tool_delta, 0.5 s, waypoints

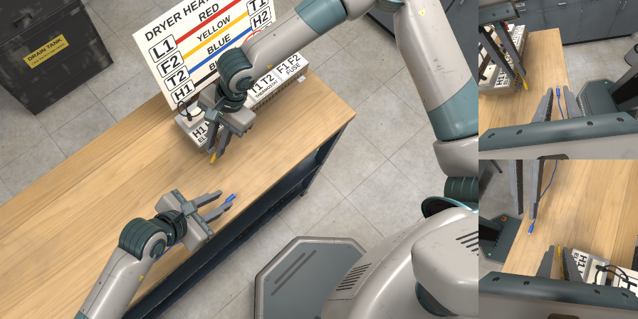R -63 928 365, -23 93 -28, -78 0 63, 22. L -45 935 230, 53 70 47, 66 0 -75, 27. Base. Camera 1008, 0 94 34, 100 0 0

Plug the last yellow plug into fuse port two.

R483505550502490491500 L502499501 B500500500
